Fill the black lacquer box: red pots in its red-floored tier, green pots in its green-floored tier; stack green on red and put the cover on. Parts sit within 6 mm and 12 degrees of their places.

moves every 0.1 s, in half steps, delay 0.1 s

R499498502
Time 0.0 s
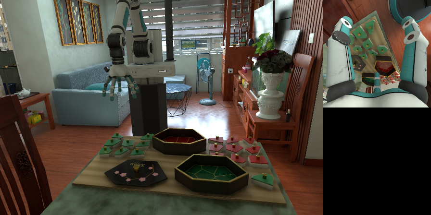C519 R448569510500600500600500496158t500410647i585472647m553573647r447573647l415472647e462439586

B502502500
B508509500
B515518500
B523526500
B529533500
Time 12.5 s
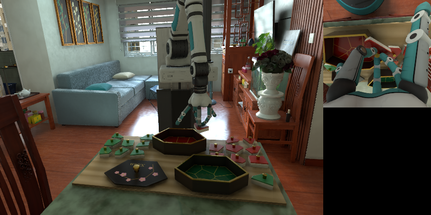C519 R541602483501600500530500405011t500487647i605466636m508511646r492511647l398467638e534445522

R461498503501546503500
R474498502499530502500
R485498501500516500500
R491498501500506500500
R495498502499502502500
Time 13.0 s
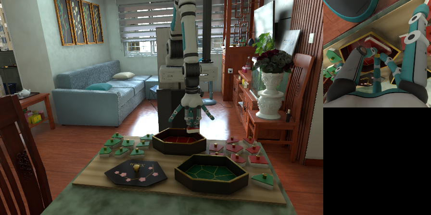C519 R533602483501600501498501400011t500487647i603467637m508511646r492511647l398467638e529445522

hold
R499498502
hold
hold
Rm499498499r501497498
hold
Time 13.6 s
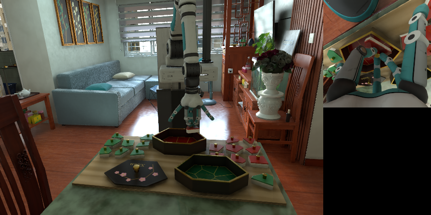C519 R532602483500600500497500400011t500487647i603467637m508511646r492511647l398467638e529445522

hold
R497506501
R498514499
R498522499
R499530502
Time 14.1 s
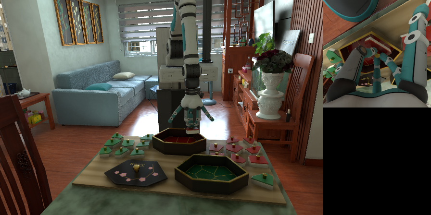C519 R532604483500600500497500400011t500487647i603467637m508511646r491511646l398467638e529446520

R499538504499500497500
R499538502
R501530504
R504520506
R502514505
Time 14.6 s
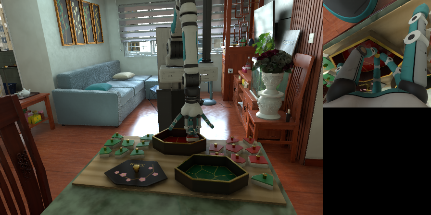C519 R533613483501600500497500400011t500487647i603467637m508511646r491511646l398467638e530453512

R501510503
R499508502
R499506502
hold
hold
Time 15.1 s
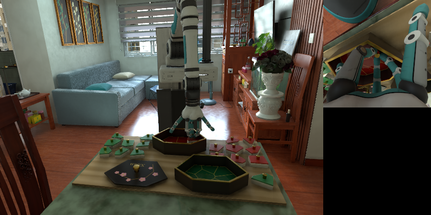C519 R534617484501600500497500400011t500487647i603467637m508511646r491511646l398467638e530455509

Ri502499498m499499499r502499499
R497498501t500501500i501500499m499500500r501499500
Rt500499500i501500500m500501500r499500500
Rm501501500r499500500
Rt500499500r499501500
Rt500499500m501501500
R499496502t500497500m502503500r498503500
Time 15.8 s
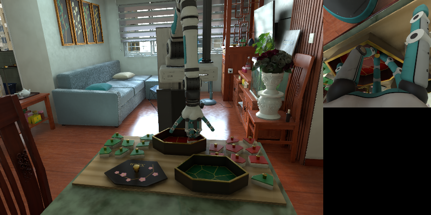C519 R533617484501600500497500400014t500485647i603467638m509512646r491512647l398467638e530455509

R499478504m502502500
R499456502499498502500t500497500i503499498r499502500l496499497
R501440498499488502500i506497495l493498494
R506434494500476500500i507497494r500501500l491497493
R515444488501456498500i505498495l493498494
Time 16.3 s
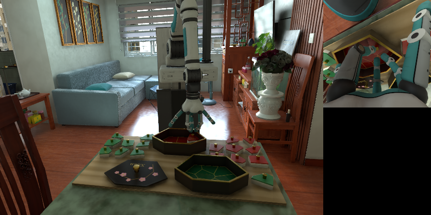C519 R534606483500600499504500400020t500482647i607465634m511514646r489514647l394466635e530449516

R520462484502436501500i504499496l495499496
R527480478500418500500
R530492474500408500500l497499497
R532498475500404500500
R533500473500402500500m500501500
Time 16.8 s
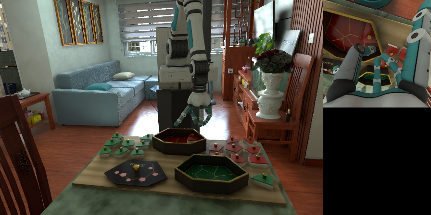C519 R541599477500600500569500428021t500482647i609465633m511514646r489515647l389464631e533445522

R533500473500402500500
R532498475501404498500
R532498475501404498500
R530498474498404499500
R527498476498412499500
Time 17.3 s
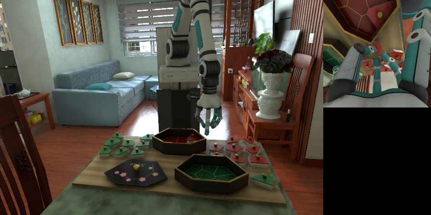C519 R551599469500600500599500513021t500482647i609465633m511515646r489515647l389464631e537448519

R524498481500424500500
R518498485500442500500
R511498491498462499500
R505498498501480498500
R503498499501490498500
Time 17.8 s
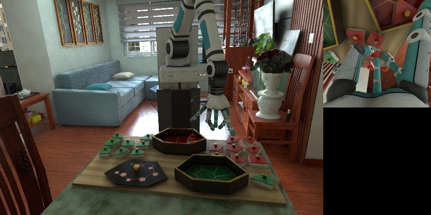C519 R556599465500600500577500564021t500482647i609465633m511515646r489515647l389464631e541450517

hold
hold
hold
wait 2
R497518501
R498542499
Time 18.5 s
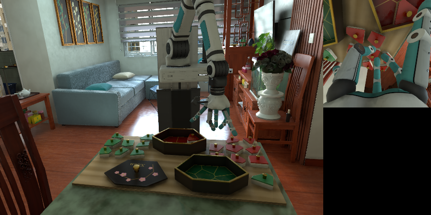C519 R557600464500600500575500566021t500482647i609465633m511515646r489515647l389464631e541451517

R499560497
R498568499498502499500
R497560501
R499546504
R499530504
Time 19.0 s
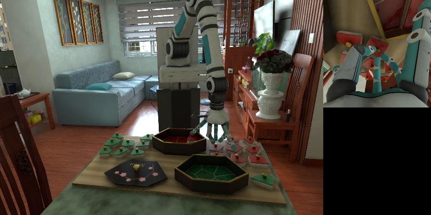C519 R557617464500600500575500566021t500482647i609465633m511515646r489515647l389464631e544461507

R499516502
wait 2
R497498501
hold
Rt500502500m499499500r501499500
R499500502t500506500m497496500r503496500
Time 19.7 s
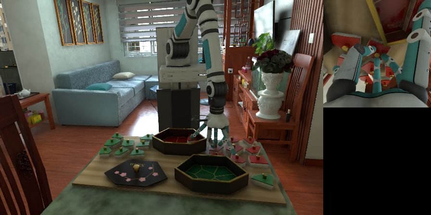C519 R557620464500600500575500566021t500482647i609465633m511515646r489515647l389464631e544464504

hold
Rt500506500m497496500r503496500
Rt500501500m497496500r503496500
Rt500502499m499499499r501499499
R497500503t500505497i502499498m498497498r502497498l500500499
Ri500499500l502501502
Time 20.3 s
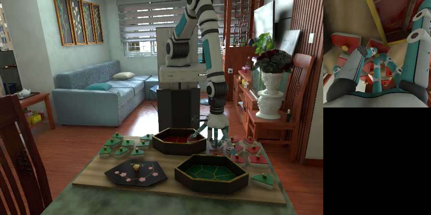C519 R557620464500600500575500566012t500486648i609465633m508511647r492511648l389464631e544464504

R497496501i499500501l503501502
R499490502501500503500t500504498l502500501
R499482502i499501501l501500501
R499472502l504501503
R497448501
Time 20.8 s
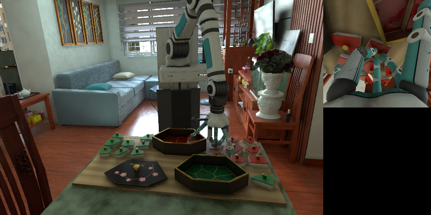C519 R557619464499600500575500566011t500487647i608465634m508511647r492511647l393465634e545463505

R497430501500502500500i499500500l502501502
R497434503500512500500l502501501
R492448504500526500500i499500501
R489468502501548498500i496501503l500500499
R483484505501568498500l501500501
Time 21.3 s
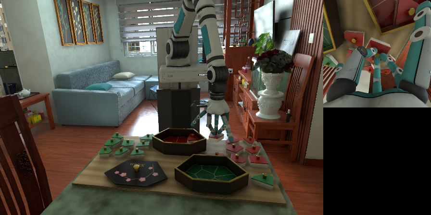C519 R556604464499600500582501558011t500487647i606465635m508511647r492511647l397467638e541453514

R479492505500584500500i499500501
R479496505499594502500i499500501r502497498
R478498507500600500500
R477498507500600500500i502500499l500500499
R477498507500600500500
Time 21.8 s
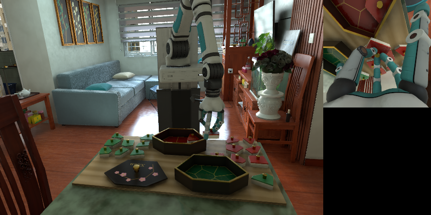C519 R551602465500600500598500480011t500487647i603466637m508511647r492511647l398467638e538451515

R478498507500600500500
R477498507500598500500l500501500
R477498507500598500500
R478498507500600500500
R477498507499600502500
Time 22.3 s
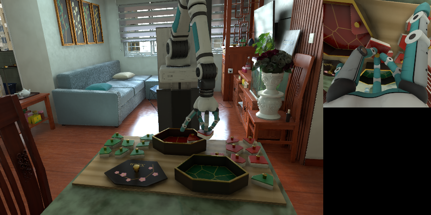C519 R545602467500600500540500408011t500487647i605466637m508511647r492511647l398467638e535450516

R477498507499600502500
R478498507498600499500
R477498507498598499500
R477498507500598500500
R477498505500600500500
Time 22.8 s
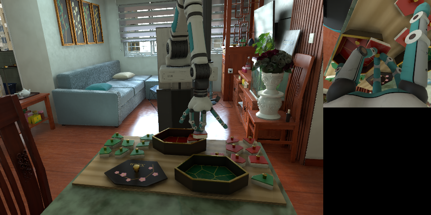C519 R539602468500600500448500415011t500487647i604466637m508511647r492511647l399468638e532449516

R478498507500598500500
R481496506500588500500
R483496505500576500500
R485498506500556500500
R490500505499536502500
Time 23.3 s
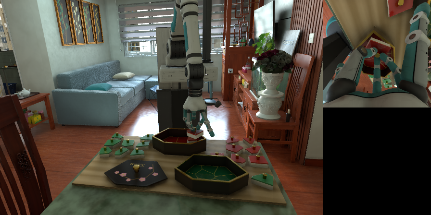C519 R534601469500600500401500485011t500487647i604466637m508511647r492511647l399468638e529449517

R495498502499520502500
R497498503500510500500
hold
R497498501498502499500
hold
